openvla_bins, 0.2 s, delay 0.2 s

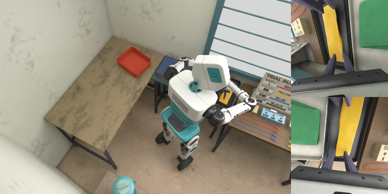R 694 -1 1997, 19 58 80, 86 29 -41, 35. L 763 -144 2082, 49 62 61, -74 -8 67, 28. Base. Camera 2596, -4 -52 -85

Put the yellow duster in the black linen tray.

125 123 120 130 125 130 80 126 122 118 136 110 138 80 128 128 128
